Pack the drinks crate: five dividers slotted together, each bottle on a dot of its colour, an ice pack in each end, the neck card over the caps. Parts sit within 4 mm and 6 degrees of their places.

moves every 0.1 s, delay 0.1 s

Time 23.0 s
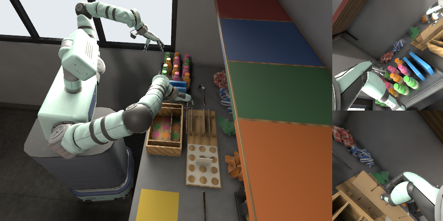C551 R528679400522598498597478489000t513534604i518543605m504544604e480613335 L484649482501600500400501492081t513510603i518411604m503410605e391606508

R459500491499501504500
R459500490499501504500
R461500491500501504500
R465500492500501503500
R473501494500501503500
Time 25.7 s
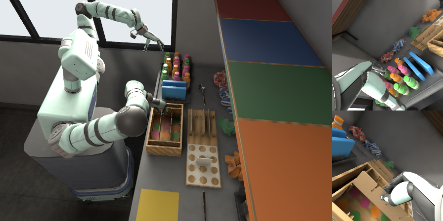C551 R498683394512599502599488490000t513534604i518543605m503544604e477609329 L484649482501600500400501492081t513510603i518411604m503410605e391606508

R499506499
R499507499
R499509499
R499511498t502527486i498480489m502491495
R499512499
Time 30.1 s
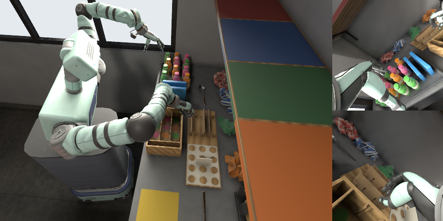C551 R532688396514599500598486490011t513527604i518551605m504551605e483620331 L484649482501600500400501492081t513510603i518411604m503410605e391607507

R545499501499500498500
R543498501499500497500
R537501501
R530506500
R521511498
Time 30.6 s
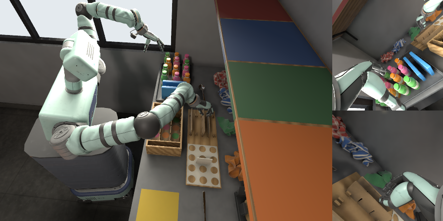C551 R556689398516599498598484489011t513527604i518551605m504551605e486628339 L484649482501600500400501492081t513510603i518411604m503410605e391607507

R512514497
R506511497
R502506498
R500502499
hold
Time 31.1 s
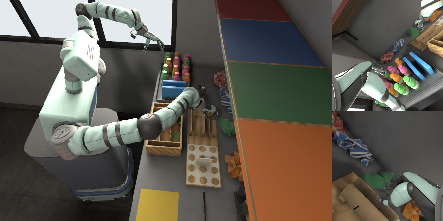C551 R562695397517599498598483489011t513527604i518551605m504551605e487635342 L484649482501600500400501492081t513510603i518411604m503410605e391607507

hold
R499500499
R499503498
R499506499500500499500
R499507499
R499508499
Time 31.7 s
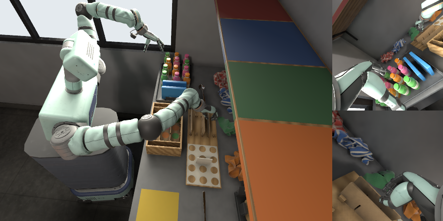C551 R562697397517598498598483489011t513527604i518551605m504551605e487637342 L484649482501600500400501492081t513510603i518411604m503410605e391607507

R499508499
R499506498
R499503498
R499501499
hold
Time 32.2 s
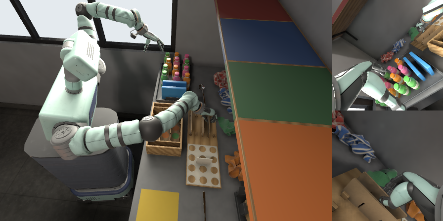C551 R562701397517598498598482489011t513527604i518551605m504551605e488639342 L484649482501600500400501492081t513510603i518411604m503410605e391607507

hold
hold
Rt500504500i500495500m500495500
hold
Ri500494500m500495500
Rt500504500i500494500m500495500
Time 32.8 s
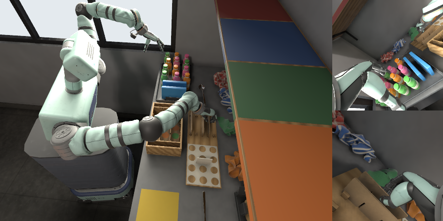C551 R562702397518598498598482489006t513530604i518548606m504548605e488639342 L484649482501600500400501492081t513510603i518411604m503410605e391607507

Rm500495500
Rt500502500
Rt501510496i499492496m500497498
Rt503521491i498485493m500495496
Rt504529484i498481489m501492494
